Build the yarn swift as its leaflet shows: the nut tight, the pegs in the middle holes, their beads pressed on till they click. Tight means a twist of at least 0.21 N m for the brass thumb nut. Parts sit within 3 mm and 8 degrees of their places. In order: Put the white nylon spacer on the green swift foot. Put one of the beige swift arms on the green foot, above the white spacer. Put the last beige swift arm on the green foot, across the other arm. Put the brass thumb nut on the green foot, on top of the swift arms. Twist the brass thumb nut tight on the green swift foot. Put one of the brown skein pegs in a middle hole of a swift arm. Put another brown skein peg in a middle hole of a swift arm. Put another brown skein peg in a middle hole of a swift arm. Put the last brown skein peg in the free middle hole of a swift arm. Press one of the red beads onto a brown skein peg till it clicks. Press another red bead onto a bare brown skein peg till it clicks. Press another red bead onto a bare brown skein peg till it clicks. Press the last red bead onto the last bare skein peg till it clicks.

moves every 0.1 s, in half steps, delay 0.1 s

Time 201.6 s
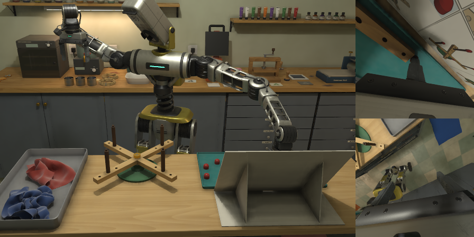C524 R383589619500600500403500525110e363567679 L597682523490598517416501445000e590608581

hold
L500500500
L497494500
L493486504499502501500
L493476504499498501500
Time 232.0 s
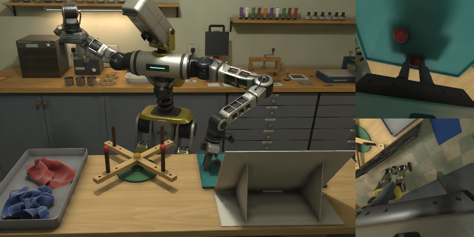C524 R383590619500600500403500525110e363567680 L533686547480598499505500400023e597608590

hold
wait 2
L499472501
L493446501
L476426504
L457422507
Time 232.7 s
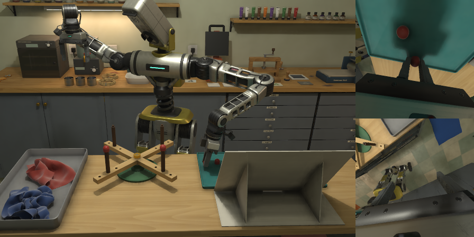C524 R383590619500600500403500525110e363567680 L532679547480598499505500400023e598605591

L442420511
L430424514
L419430516
L412438518
L408450519e441482438
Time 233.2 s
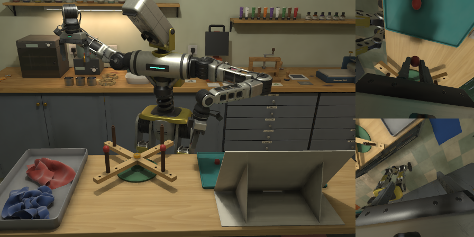C524 R383590619500600500403500525110e363567680 L515659551481598499505500400023e589603580

L405458519e432482437
L400466520
L399474521
L396480521
L395484520
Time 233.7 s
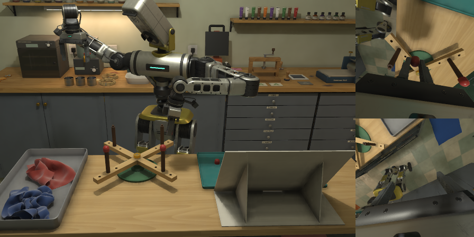C524 R383590619500600500403500525110e363567680 L491650556481598499505500400023e573600567

L395488520
L395490520
L395490520
L396490521e398488486
L399490521e401484495
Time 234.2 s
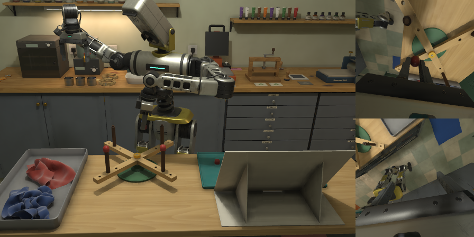C524 R383590618500600500403500525110e363567680 L463646561481598499505500400023e545599557

L406488520
L422488516
L437486513
L457490507
L472494505
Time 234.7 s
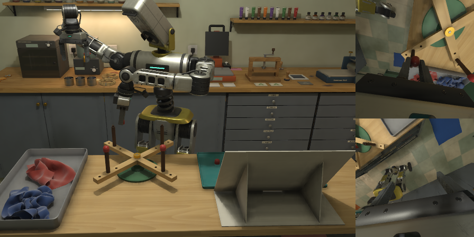C524 R383590619500600500403500525110e363567680 L440643566481598499505500400023e522595558

hold
hold
L500500500
hold
hold
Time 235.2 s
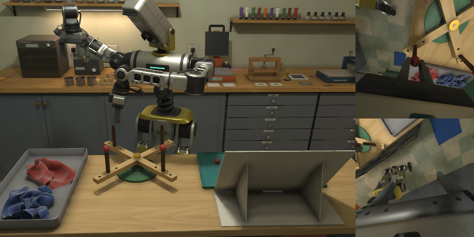C524 R383590619500600500403500525110e363567680 L437642567480598499505500400023e519595558

hold
hold
L487502498
L476506498
L476508498
L482508498
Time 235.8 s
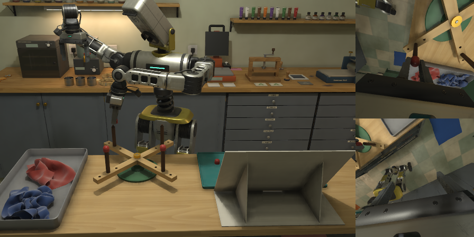C524 R383590619500600500403500525110e363567680 L434643566481598499505500400023e516595559

L490508498
L496510498
L500512500
L500512500
hold
